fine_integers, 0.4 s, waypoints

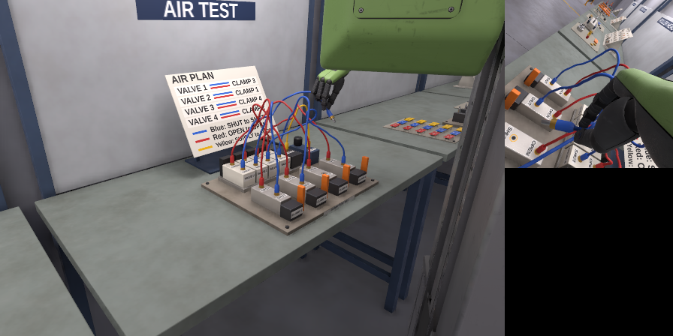R 230 -622 1114, 18 8 -98, 46 87 16, 0, tips 20 38 125, 21 57 126, 6 33 91, -11 41 108. Base. Camera 47 474 1361, 34 -86 -39, -93 -37 0
23013,-62236,111441,7254,28856,1824,0,2001,3830,12478,2110,5652,12555,557,3300,9070,-1060,4054,10798,0,0,0

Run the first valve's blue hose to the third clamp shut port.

22593,-62068,110830,6791,28661,1776,0,1965,4287,12362,2051,5150,12465,557,3320,9134,-999,3888,10630,0,0,-2
